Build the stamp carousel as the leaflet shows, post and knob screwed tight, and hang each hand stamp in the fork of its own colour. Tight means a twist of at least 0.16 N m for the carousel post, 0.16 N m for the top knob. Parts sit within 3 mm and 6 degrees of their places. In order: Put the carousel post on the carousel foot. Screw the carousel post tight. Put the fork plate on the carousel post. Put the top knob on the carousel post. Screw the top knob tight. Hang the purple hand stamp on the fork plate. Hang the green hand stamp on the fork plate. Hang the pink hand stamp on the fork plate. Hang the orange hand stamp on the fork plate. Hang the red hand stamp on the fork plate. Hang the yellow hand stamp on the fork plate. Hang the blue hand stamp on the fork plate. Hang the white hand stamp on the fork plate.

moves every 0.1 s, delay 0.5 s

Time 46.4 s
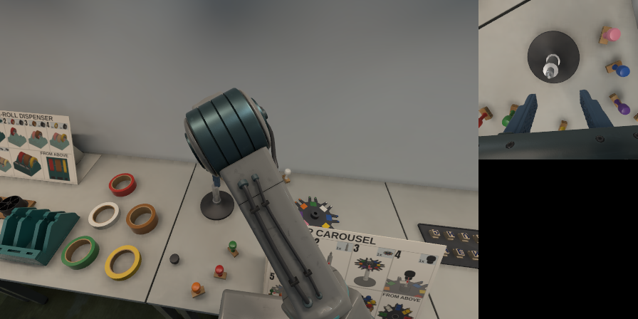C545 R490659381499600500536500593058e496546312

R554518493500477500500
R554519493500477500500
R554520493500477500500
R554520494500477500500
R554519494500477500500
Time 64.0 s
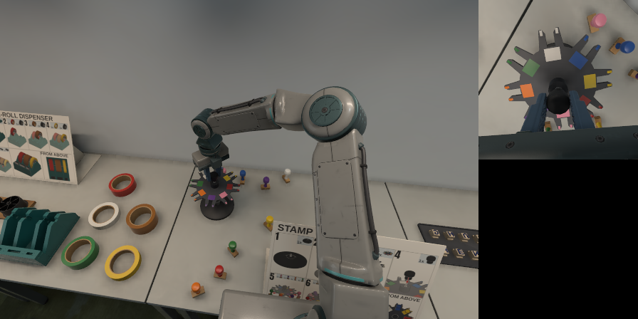C545 R474656383500600500583500555030e541562339

R500502499500522500500e498498498
R500502499500545501500
R500502499500555500500
R499502499500556500500
R499502499500557500500
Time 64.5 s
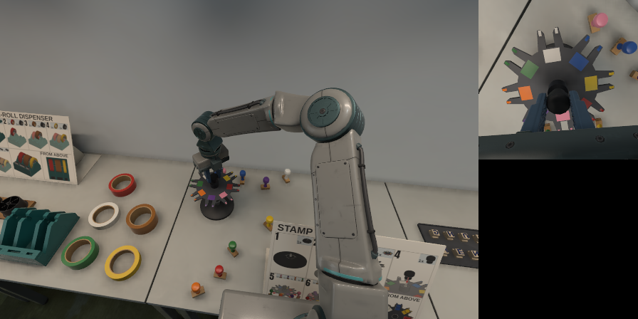C545 R474658383500600500583500555030e541562340

R499502499500557500500
R499502499500556500500
R499502499500556501500
R499502499500556501500
R498502499500556500500
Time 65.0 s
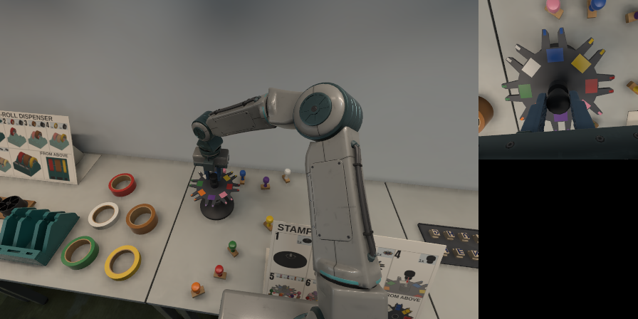C545 R474658383500600501595500467030e535557336

R498502499500557500500
R498502499500557500500
R498502500500556500500
R498502500500556500500
R498502500500556500500
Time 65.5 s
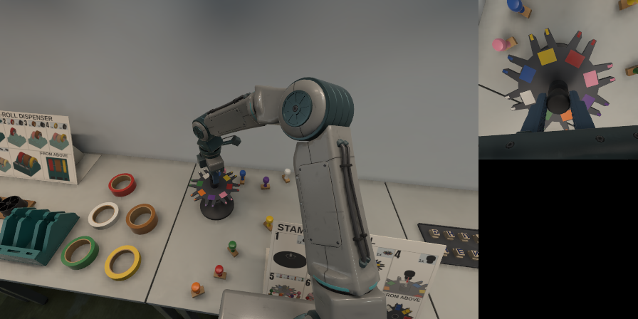C545 R474658383500600500523500403030e526552331

R498502500500556500500
R498502500500557500500
R499502500501557500500
R499502500501556500500
R499502500500556500500
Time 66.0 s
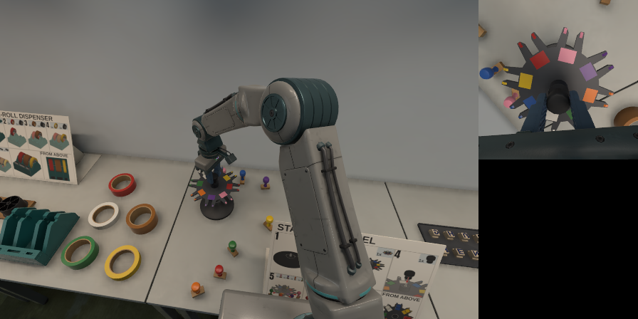C545 R474658383500600499429500430030e518549326

R499502500500556500500
R499502500500556500500e486500494
R499502500500557500500
R499502500500557500500
R500502500500556500500
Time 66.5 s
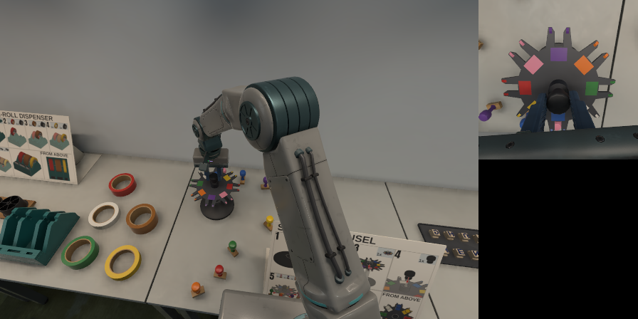C545 R474658383500600500403500523030e509547321

R500502500500556500500
R500502500500557500500
R500502499500557500500
R500502499500556500500
R500502499500556500500
